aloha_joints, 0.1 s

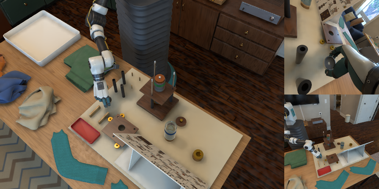R joints 12 41 73 33 -52 12, 482 -553 59, 0 -1 -100, 94 -35 0, 47, tips 15 14 124, 24 76 125, 6 76 125, -10 41 57, -22 41 51. Torso joints 417. Base. Camera 1237 -745 1199, -49 27 -83, 53 85 -3
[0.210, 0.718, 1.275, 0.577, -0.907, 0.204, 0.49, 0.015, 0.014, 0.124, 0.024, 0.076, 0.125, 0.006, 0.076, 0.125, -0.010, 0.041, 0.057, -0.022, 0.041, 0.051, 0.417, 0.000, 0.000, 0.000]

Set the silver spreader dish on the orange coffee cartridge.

[0.286, 0.683, 1.348, 0.495, -1.028, 0.226, 0.33, 0.016, 0.031, 0.122, 0.023, 0.067, 0.124, 0.006, 0.067, 0.123, -0.011, 0.042, 0.056, -0.021, 0.041, 0.051, 0.417, 0.000, 0.000, 0.000]
